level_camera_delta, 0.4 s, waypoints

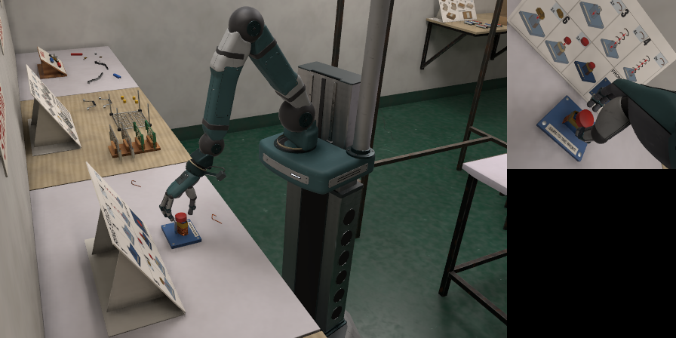R -208 835 1264, -1 100 2, -88 0 -47, 46, tips 15 17 124, 21 77 125, 5 78 125. Base. Camera 916, 1 47 88, 100 -2 0

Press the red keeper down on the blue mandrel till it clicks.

R500504500500500500487t500507500i500493500m500491500 B500500499
